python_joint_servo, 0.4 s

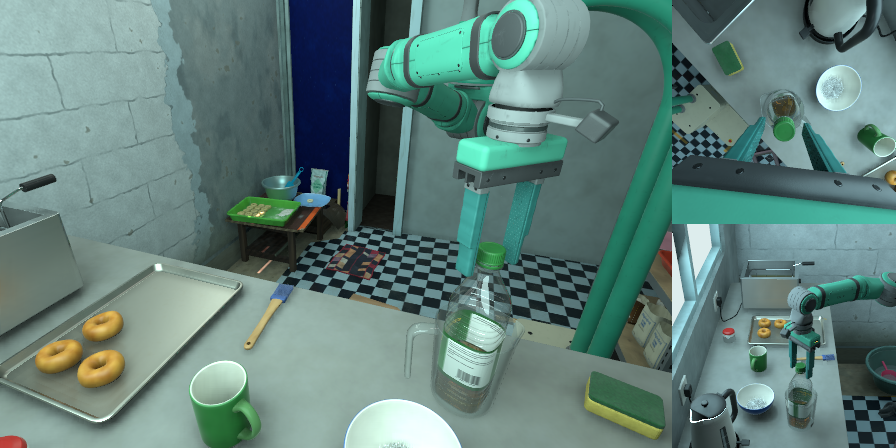R joints -63 108 -89 65 -74 99 -4, 3 704 1171, 0 0 -100, 73 68 0, 68. Camera 52 1186 1434, 31 -85 -44, -94 -34 1
arm.servo_j([-1.093, 1.885, -1.545, 1.142, -1.295, 1.721, -0.064])
arm.gripper.move(0.068)

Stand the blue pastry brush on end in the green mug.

arm.servo_j([-1.113, 1.935, -1.527, 1.066, -1.264, 1.787, -0.086])
